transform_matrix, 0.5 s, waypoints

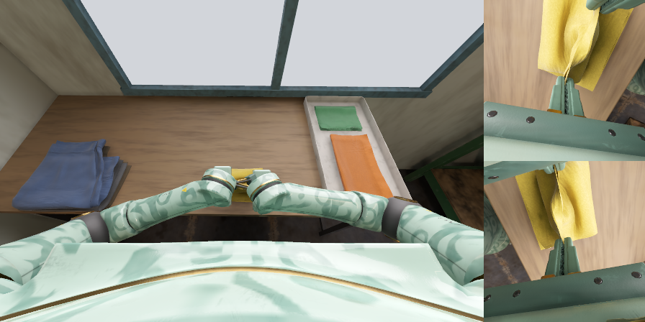R 335 -52 847, 42 2 -91, 91 0 42, 3. L 351 53 839, 42 -2 -91, -91 0 -42, 2. Base. Head 0 60. Camera 115 0 1408, 50 0 -87, 0 -100 0
right matrix: -0.008 0.908 0.420 0.335 1.000 -0.001 0.021 -0.052 0.019 0.420 -0.908 0.847; gripper: 0.003
left matrix: -0.008 -0.908 0.420 0.351 -1.000 -0.001 -0.022 0.053 0.021 -0.420 -0.907 0.839; gripper: 0.002
base: 0.000 0.000 0.000
head: 0.001 1.048

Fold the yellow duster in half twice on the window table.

right matrix: -0.009 0.893 0.450 0.332 1.000 -0.001 0.021 -0.052 0.019 0.450 -0.893 0.844; gripper: 0.005
left matrix: -0.009 -0.893 0.451 0.348 -1.000 -0.001 -0.022 0.052 0.021 -0.451 -0.892 0.837; gripper: 0.005
